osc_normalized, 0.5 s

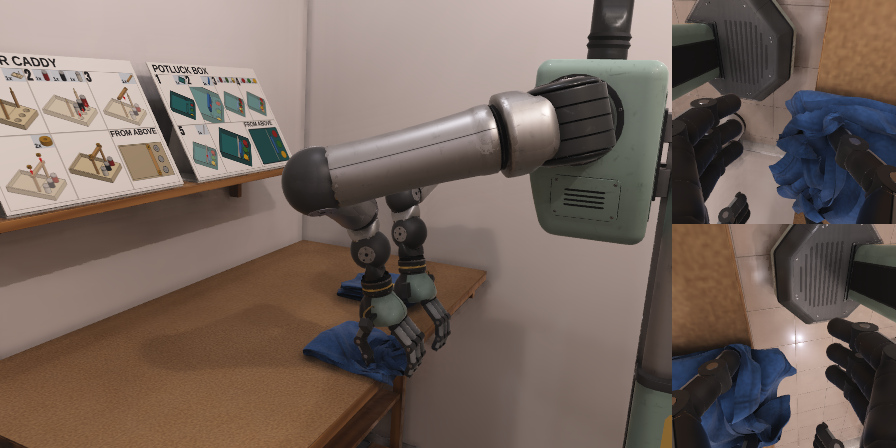R 363 -66 830, -20 10 -97, -98 -2 20, 74, tips 0 -47 144, 23 44 147, 0 44 147, -23 44 146. L 368 73 833, -20 -10 -97, 98 -2 -20, 74, tips 0 47 145, 23 -44 147, 0 -44 147, -23 -44 147. Base. Camera -44 1119 1363, 45 -86 -22, -88 -47 4

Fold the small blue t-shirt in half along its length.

[-0.013, 0.006, -0.001, 0.005, 0.007, 0.012, -0.16, 0.000, 0.007, 0.006, 0.000, 0.000, 0.000, 0.000, 0.000, 0.000, 0.000, 0.000, 0.000, -0.054, 0.009, 0.003, 0.000, 0.000, 0.000, -0.14, 0.000, -0.006, 0.003, 0.000, 0.000, 0.000, 0.000, 0.000, 0.000, 0.000, 0.000, 0.000, 0.000, 0.000, 0.000]
